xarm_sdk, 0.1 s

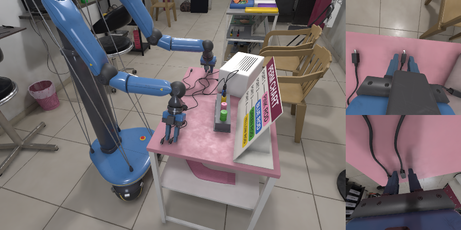R 517 -249 799, -1 -42 -91, 100 -3 0, 28. L 535 438 799, 1 42 -91, 100 -3 0, 28. Base. Camera 784 -852 1478, -30 71 -64, 94 35 -5
right.set_servo_cartesian([517.1, -249.1, 798.8, 179.7, 24.9, 88.2])
right.set_gripper_position(254)
left.set_servo_cartesian([535.0, 438.3, 799.4, 179.9, -24.9, 88.4])
left.set_gripper_position(254)
base.move(0.0, 0.0, 0.0)

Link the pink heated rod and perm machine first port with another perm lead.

right.set_servo_cartesian([517.3, -249.1, 799.4, 179.8, 24.9, 88.4])
right.set_gripper_position(1)
left.set_servo_cartesian([535.1, 438.4, 799.7, 179.9, -24.9, 88.4])
left.set_gripper_position(1)
base.move(-0.1, 0.0, 0.0)
